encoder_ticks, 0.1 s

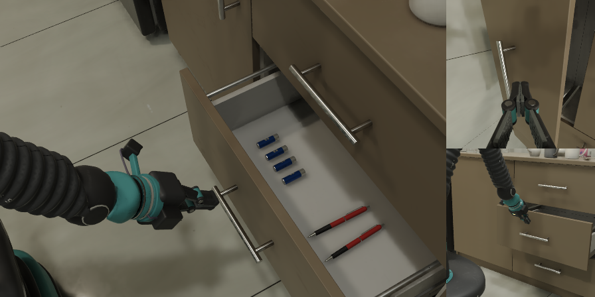R joints -87 19 131 -7 -15 98, 82 565 175, 0 70 -71, 5 71 70, 0. Torso joints 155. Camera 483 439 938, -52 21 -83, 47 88 -7
1057,2270,3536,1967,1878,3162,0,155

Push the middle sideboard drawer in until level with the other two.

1080,2307,3580,1970,1705,3120,0,155
